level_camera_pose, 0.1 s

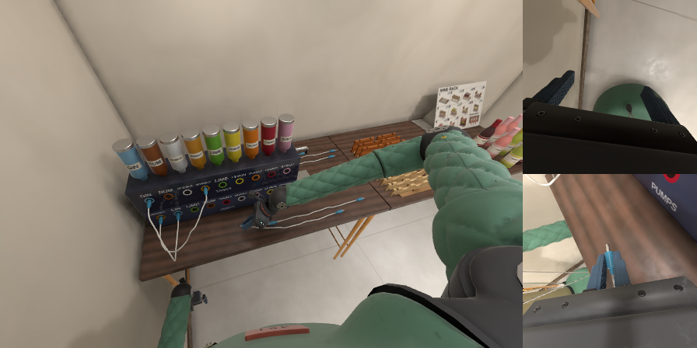R -66 752 421, -67 73 -12, 5 20 98, 12. L -341 1186 217, 0 100 0, 96 0 28, 110. Base. Camera 1615, 0 72 69, 100 0 0
R483688355433573488505520598012 L415797304500600500596500528110 B500500500

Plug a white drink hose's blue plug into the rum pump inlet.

R480687357430571492516527595000
